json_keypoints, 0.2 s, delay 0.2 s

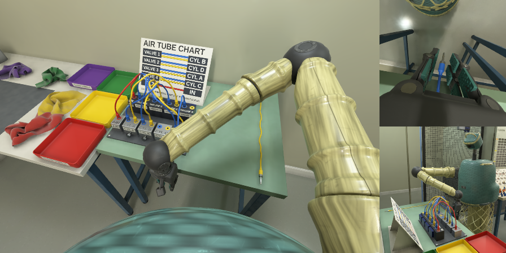R 411 90 787, 9 -3 -100, 31 95 0, 28. Camera 128 1 1448, 65 1 -76, 2 -100 0
{"arm": {"points": [400.7, 93.0, 906.2, 403.7, 67.0, 786.7, 418.5, 112.7, 786.8]}}

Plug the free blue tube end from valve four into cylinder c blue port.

{"arm": {"points": [400.7, 93.0, 906.3, 408.1, 80.4, 786.8, 414.2, 99.4, 786.9]}}
